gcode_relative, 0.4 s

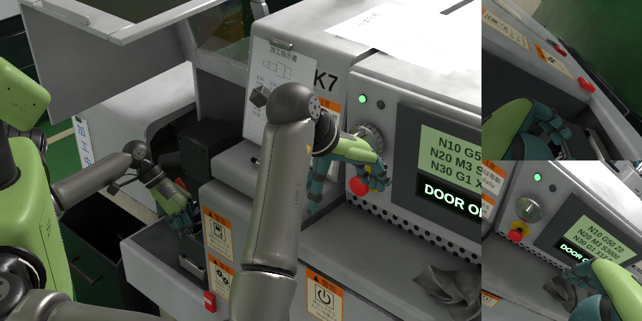R 580 -117 1274, 0 0 -100, 92 40 0, 96, tips 15 -12 123, 21 106 124, 4 106 125, -13 107 122, -28 104 102. L 348 465 810, 17 11 -98, -53 85 0, 23, tips 15 -27 125, 24 -66 126, 6 -66 125, -10 -40 66, -22 -39 60. Camera 278 -991 1934, 14 83 -54, 98 -20 -6

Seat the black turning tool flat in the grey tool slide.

T2 G91 G1 X10.9 Y7.3 Z-0.3 A0.0 B0.0 C0.0 S23.4
